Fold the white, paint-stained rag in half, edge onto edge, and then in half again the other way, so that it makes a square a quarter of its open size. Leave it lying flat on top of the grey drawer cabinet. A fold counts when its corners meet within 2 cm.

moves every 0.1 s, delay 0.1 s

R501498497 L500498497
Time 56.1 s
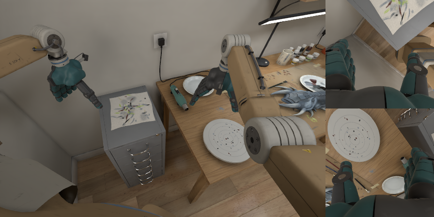C549 R559629373500600500410500543156t500404681i543593684m514593684r486593684l457593684e558574289 L406624376500600499590500457157t500597680i543407683m514407683r486407683l457407683e368557302

R501501497 L500500498
R500508497e500502504 L500507498e504519503
R500517497e499513504 L500516498e504526504
R500522497e500517504 L500521498e504530503
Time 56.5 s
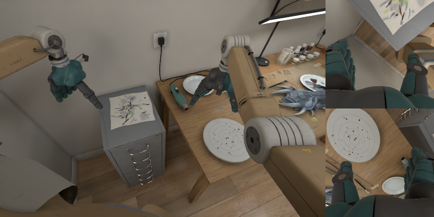C549 R559630372500600500410500543156t500404681i543593684m514593684r486593684l457593684e558574290 L406624376500600499590499457157t500597680i543407683m514407683r486407683l457407683e368557302

R500519498e500515504 L500519498e504528503
R500514497e500512504 L500514498e503524503
R501507496e500504504 L500506498
R501500497
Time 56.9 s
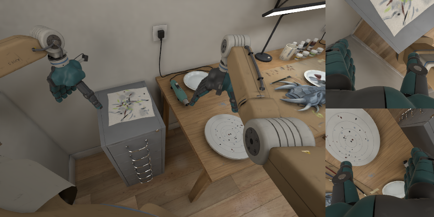C549 R558629372500600500410500543156t500404681i543593684m514593684r486593684l457593684e558575289 L406624375500600499590500457157t500597680i543407683m514407683r486407683l457407683e368555301

hold
hold
hold
L512506502500497500500t500499500i500501500m500501500r500501500l500501500
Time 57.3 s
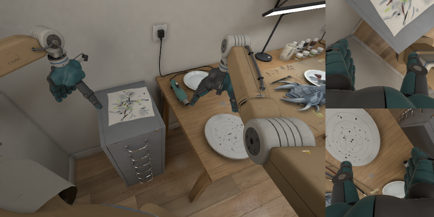C549 R558629372500600500410500543156t500404681i543593684m514593684r486593684l457593684e558574289 L406624375500600499590500457157t500597680i543407683m514407683r486407683l457407683e368556301

L525513506500494500500t500493500i500507500m500507500r500507500l500507500
L534518509501492500500t500488500i500512500m500512500r500512500l500512500
L537520510501491501500t500489500i500512500m500512500r500512500l500512500
L539521510500490501500t500490500i500511500m500511500r500511500l500511500
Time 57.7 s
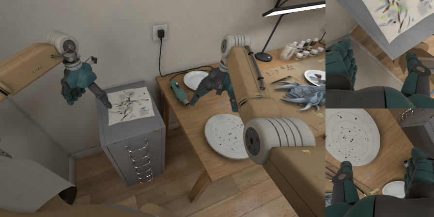C549 R558629372500600500410500543156t500404681i543593684m514593684r486593684l457593684e558574289 L419632379500600500594500467144t500587681i543418684m514418684r486418684l457418684e379576307

L540520510501490500500t500490499i500511500m500511500r500511500l500511500
L540520509501491500500t500490500i500511500m500511500r500511500l500511500
L538520509501491500500t500490500i500511500m500511500r500511500l500511500
L536521510501491500500t500490500i500511500m500511500r500511500l500511500
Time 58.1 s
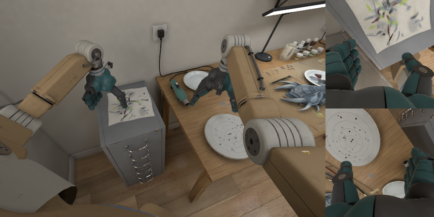C549 R558629372500600500410500543156t500404681i543593684m514593684r486593684l457593684e557574289 L438643385500600500599500484117t500575681i543433684m514433684r486433684l457433684e398593312

L534522510501491501500t500490500i500504500m500504500r500504500l500504500
L533522509501491501500t500490500i500504500m500504500r500504500l500504500
L530520509501493500500t500500499i500501500m500501500r500501500l500501500
L523515507501495500500t500493500i500505500m500505500r500505500l500505500
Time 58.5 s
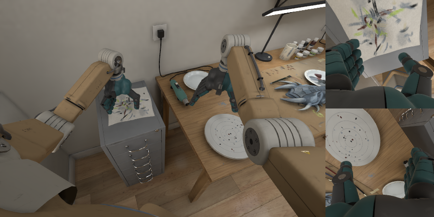C549 R558629372500600500410500543156t500404681i543593684m514593684r486593684l457593684e557574289 L450652389500600499600500495105t500567681i543437684m514437684r486437684l457437684e416601315

L516511504501496500500t500498500i500503500m500503500r500503500l500503500
L509505501i500501500m500501500r500501500l500501500
L503500500501499500500t500489500i500504500m500504500r500504500l500504500
Lt500499500i500500499m500500499r500500499l500500499
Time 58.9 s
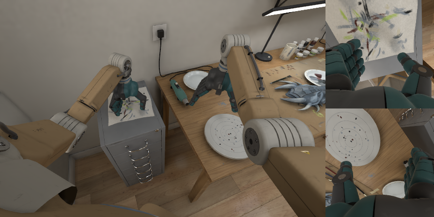C549 R558629372500600500410500543156t500404681i543593684m514593684r486593684l457593684e557574289 L455656390500600500600500499099t500564681i543440684m514440684r486440684l457440684e421603315

Lt500496500i500502500m500502500r500502500l500502500
L500498498t500503500i500498500m500498500r500498500l500498500
Lt500502499i500499500m500499500r500499500l500499500
L499502499
L499509499
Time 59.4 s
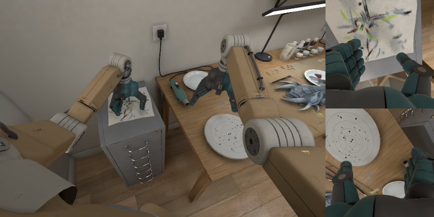C549 R558629372500600500410500543156t500404681i543593684m514593684r486593684l457593684e557574289 L455656390500600500600500499097t500563680i543440684m514440684r486440684l457440684e421603315

L499515499t500501500
L499518499501500500500
L499516500
L499511499
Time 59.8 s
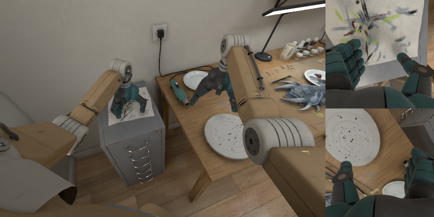C549 R558629372500600500410500543156t500404681i543593684m514593684r486593684l457593684e557574289 L454664391500600500600500498098t500564680i543440683m514440683r486440683l457440683e422605314

L500504499
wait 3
R500498497
L501497498
L501496497
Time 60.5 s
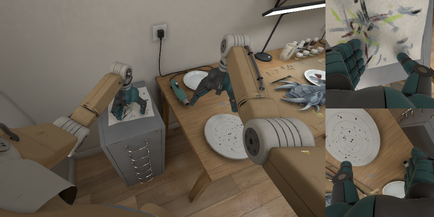C549 R558629372500600500410500543156t500404681i543593684m514593684r486593684l457593684e557574289 L454666391500600501600500498099t500564680i543440683m514440683r486440683l457440683e422605313

hold
L500497498
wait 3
L500499499
L500500499
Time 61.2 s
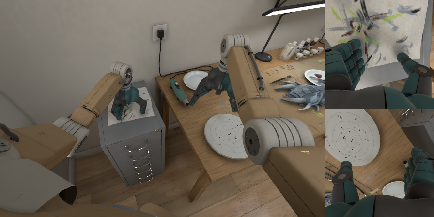C549 R558629372500600500410500543156t500404681i543593684m514593684r486593684l457593684e557574289 L454665390500600501600500498099t500564680i543440683m514440683r486440683l457440683e422606313

L501501499
L501501498
hold
hold
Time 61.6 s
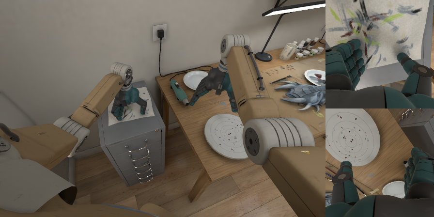C549 R558629372500600500410500543156t500404681i543593684m514593684r486593684l457593684e557574289 L454666390500600501600500498099t500564680i543440683m514440683r486440683l457440683e422606313

hold
L500499495
L501500490
L502500484
L503501479
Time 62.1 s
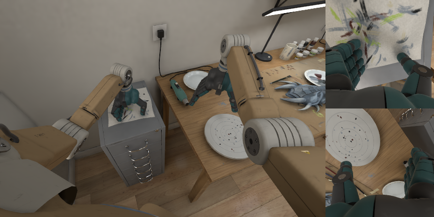C549 R558629372500600500410500543156t500404681i543593684m514593684r486593684l457593684e557574289 L455666387500600501600500499099t500564680i543440683m514440683r486440683l457440683e421607310

L503501477
L503501476
L503501477
L503501479
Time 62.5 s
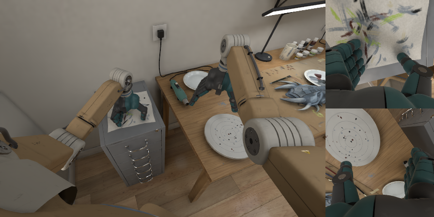C549 R558629372500600500410500543156t500404681i543593684m514593684r486593684l457593684e557574289 L456666378500600501600500499099t500564680i543440683m514440683r486440683l457440683e419611304

L503501481l500499500
L502501484
L501501489
hold
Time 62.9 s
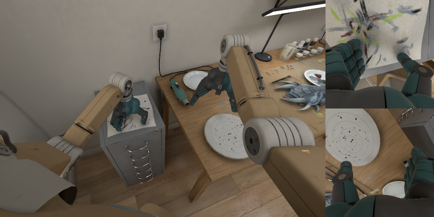C549 R558629372500600500410500543156t500404681i543593684m514593684r486593684l457593684e557574290 L457666373500600501600500498099t500564680i543440683m514440683r486440683l457440683e418613299

hold
L500499498t500499500i500501500m500501500r500501500l500501500
L500489498t500494500i500506500m500506500r500506500l500506500
L498477500t500488500i500512500m500512500r500512500l500512500
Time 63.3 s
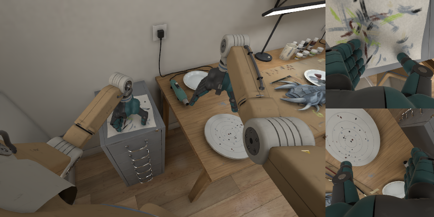C549 R558629372500600500410500543156t500404681i543593684m514593684r486593684l457593684e557574289 L457665372500600500600500499096t500563680i543441683m514441683r486441683l457441683e418613300

L489473508500502500500t500488500i500512500m500512500r500512500l500512500
L479477514500504500500t500488500i500512500m500512500r500512500l500512500
L471486519500505500500t500488500i500512500m500512500r500512500l500512500
L467494521500505500500t500488500i500512500m500512500r500512500l500512500
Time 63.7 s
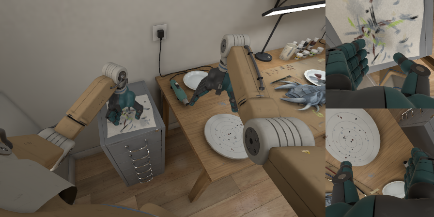C549 R558629372500600500410500543156t500404681i543593684m514593684r486593684l457593684e557574289 L449656378500600501600500494069t500550680i543456684m514456684r486456684l457456684e410606306

L466497520500505499500t500488500i500512500m500512500r500512500l500512500
L468497519500505500500t500488500i500512500m500512500r500512500l500512500
L469497520500506500500t500488500i500511500m500511500r500511500l500511500
L470498521501506500500t500488500i500505500m500505500r500505500l500505500
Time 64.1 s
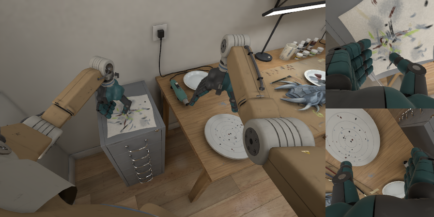C549 R558629372500600500410500543156t500404681i543593684m514593684r486593684l457593684e557574289 L435656388501600499599499485042t500538681i543470684m514470684r486470684l457470684e404598311

L469498521501505501500t500494500i500503500m500503500r500503500l500503500
L470498520501505501500t500495500
L472499518501505500500t500492498i500505499m500505499r500505499l500505499
L474499516501504500500t500498500i500501500m500501500r500501500l500501500
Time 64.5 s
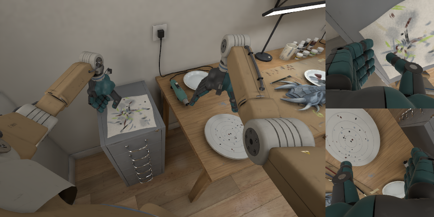C549 R558629372500600500410500543156t500404681i543593684m514593684r486593684l457593684e557575289 L422657398501600499597499477031t500530680i543474683m514474683r486474683l457474683e402591316

L480498512501503501500t500499500
L485498507501502501500
L493498503501501501500
L498498499
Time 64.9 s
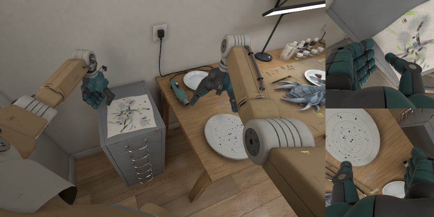C549 R558629372500600500410500543156t500404681i543593684m514593684r486593684l457593684e557575289 L415657402501600499596499474029t500529680i543474683m514474683r486474683l457474683e402588319

hold
hold
L506501507
L512506516
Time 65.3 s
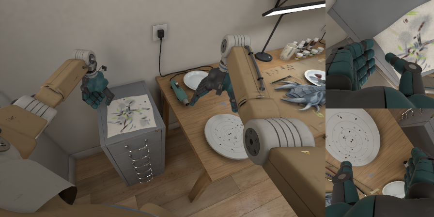C549 R558629372500600500410500543156t500404681i543593684m514593684r486593684l457593684e558575289 L416658404501600500596499474029t500529680i543474683m514474683r486474683l457474683e404588321

L516511520
L515514519501501501500
L510512511
L505509502
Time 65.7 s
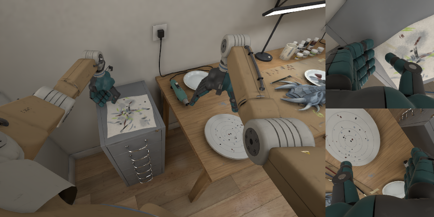C549 R558629372500600500410500543156t500404681i543593684m514593684r486593684l457593684e557575288 L421665411500600499596500473029t500529680i543474683m514474683r486474683l457474683e416586328

L501504498
hold
hold
hold
hold
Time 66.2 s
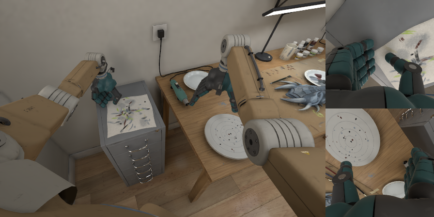C549 R558629372500600500410500543156t500404681i543593684m514593684r486593684l457593684e557575289 L421666412500600500596500473029t500529680i543474683m514474683r486474683l457474683e417587328

L501498497
L500500497
L500501497
hold
hold
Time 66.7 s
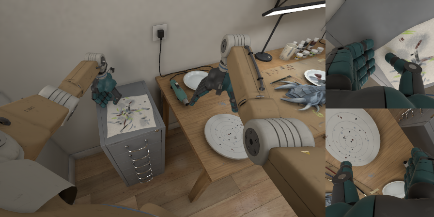C549 R558629372500600500410500543156t500404681i543593684m514593684r486593684l457593684e557574289 L421666412500600500596500473029t500529680i543474683m514474683r486474683l457474683e417587329

L501501497t500496500i500505500m500505500r500505500l500505500
L502501497
L502501496t500496500i500505500m500505500r500505500l500505500
L502500496t500496500i500505500m500505500r500505500l500505500
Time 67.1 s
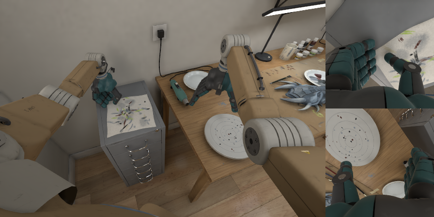C549 R558629372500600500410500543156t500404681i543593684m514593684r486593684l457593684e557574289 L422666412500600500596500473022t500526680i543479683m514479683r486479683l457479683e417587329

L502500496t500496500i500505500m500505500r500505500l500505500
L503501496i500505500m500505500r500505500l500505500
L503501496t500497501i500505500m500505500r500505500l500505500
L503501496t500497501i500505500m500505500r500505500l500505500
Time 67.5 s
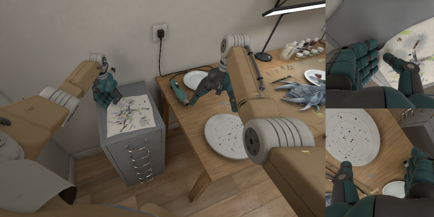C549 R558629372500600500410500543156t500404681i543593684m514593684r486593684l457593684e557574289 L423666412500600500596500473012t500522680i543485683m514485683r486485683l457485683e417587328

L503500496t500497501i500505500m500505500r500505500l500505500
L503501496t500496500i500505500m500505500r500505500l500505500
L503501496t500496500i500505500m500505500r500505500l500505500
L503501496t500496500i500505500m500505500r500505500l500505500
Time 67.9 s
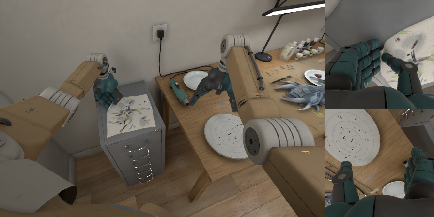C549 R558629372500600500410500543156t500404681i543593684m514593684r486593684l457593684e557574289 L424666411500600500596500473002t500518680i543491683m514491683r486491683l457491683e418588328

Lt500497501i500505500m500505500r500505500l500505500
L502500496t500497501i500504500m500504500r500504500l500504500
L502501496t500501500i500501500m500501500r500501500l500501500
L502501496t500492497i500504498m500504498r500504498l500504498
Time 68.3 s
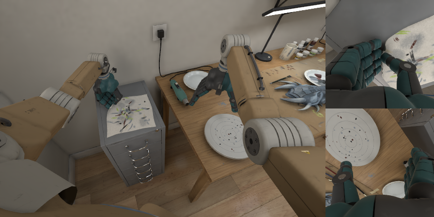C549 R558629372500600500410500543156t500404681i543593684m514593684r486593684l457593684e557574289 L424666411500600500596500473000t500516680i543494684m514494684r486494684l457494684e418588328

Lt500484492i500508496m500508496r500508496l500508496
Lt500477489i500511495m500511495r500511495l500511495
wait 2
L507489497500495500500
L513478498500489500500
L517470501500485500500
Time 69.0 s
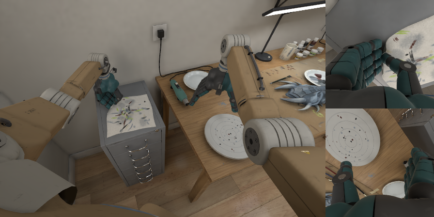C549 R558629372500600500410500543156t500404681i543593684m514593684r486593684l457593684e557574289 L427664411500600500598500478000t500515679i543495683m514495683r486495683l457495683e417589327

L519470501500484500500
L522472501500483500500
L524477501499483499500
L526483503499484499500
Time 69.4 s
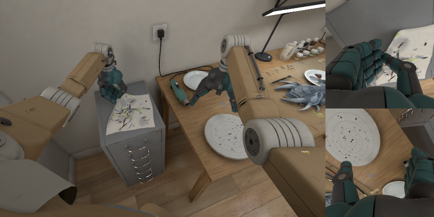C549 R558629372500600500410500543156t500404681i543593684m514593684r486593684l457593684e557575289 L435652412500600501600500503000t500515679i543495683m514495683r486495683l457495683e420587329

L527488505500485500500
L528494505500486500500
L527499504500488500500
L517499501
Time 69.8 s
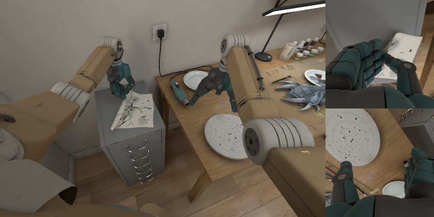C549 R558629372500600500410500543156t500404681i543593684m514593684r486593684l457593684e557575289 L447649414500600500597500525000t500515679i543495683m514495683r486495683l457495683e429585333

L505498499500498500500
hold
hold
hold
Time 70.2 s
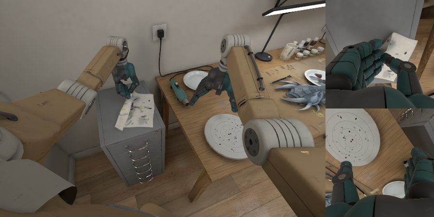C549 R558629372500600500410500543156t500404681i543593684m514593684r486593684l457593684e557575289 L449649415500600499596500529000t500515679i543495683m514495683r486495683l457495683e430585333

hold
hold
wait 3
L501497497
hold
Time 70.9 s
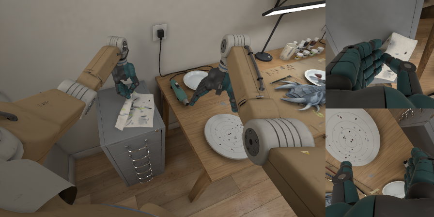C549 R558629372500600500410500543156t500404681i543593684m514593684r486593684l457593684e557575289 L449649415500600499596500529000t500515679i543495683m514495683r486495683l457495683e430585333

hold
L500498498
hold
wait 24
L509501500501499500500
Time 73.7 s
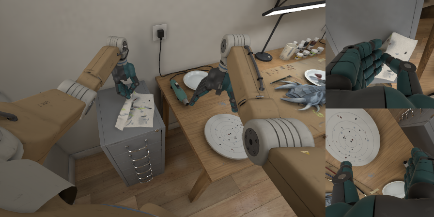C549 R558629372500600500410500543156t500404681i543593684m514593684r486593684l457593684e557575289 L449649415500600499596500529000t500515679i543495683m514495683r486495683l457495683e430585333

L518504502501497500500
L524507503501497500500
L524508503501497501500
L522507502500497501500
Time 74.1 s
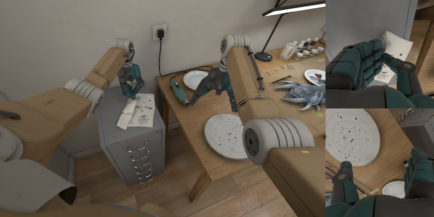C549 R558629372500600500410500543156t500404681i543593684m514593684r486593684l457593684e557575289 L458654417500600500594500533000t500515679i543495683m514495683r486495683l457495683e438584335

L519504501500497500500
L511501499
hold
hold
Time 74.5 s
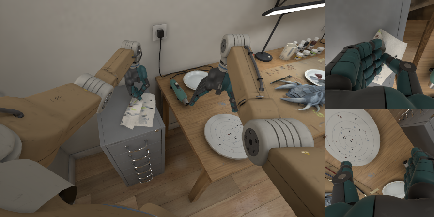C549 R558629372500600500410500543156t500404681i543593684m514593684r486593684l457593684e556575288 L463656418500600500594500535000t500515679i543495683m514495683r486495683l457495683e443582336

hold
hold
hold
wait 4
L509502499501501500500
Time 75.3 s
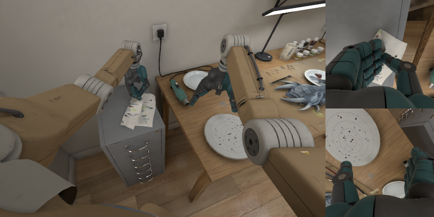C549 R558629372500600500410500543156t500404681i543593684m514593684r486593684l457593684e557575288 L463656418500600500594500535000t500515679i543495683m514495683r486495683l457495683e443582336

L518507501501503500500
L525508503502505500500
L527507503504505500500
L524505502505505499500
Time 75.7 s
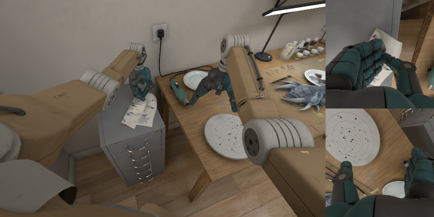C549 R558629372500600500410500543156t500404681i543593684m514593684r486593684l457593684e556575288 L473660420500600502596499530000t500515679i543495683m514495683r486495683l457495683e452578338

L517502500505504499500
L509499498
hold
L499496495501500500500
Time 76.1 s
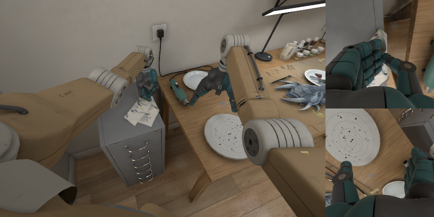C549 R557629372500600500410500543156t500404681i543593684m514593684r486593684l457593684e556575288 L478662422501600506597497526000t500515679i543495683m514495683r486495683l457495683e456577338

hold
hold
hold
hold
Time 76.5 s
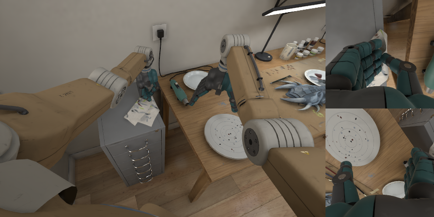C549 R557629372500600500410500543156t500404681i543593684m514593684r486593684l457593684e556575288 L478662422501600507597497526000t500515679i543495683m514495683r486495683l457495683e455578338

hold
hold
hold
hold
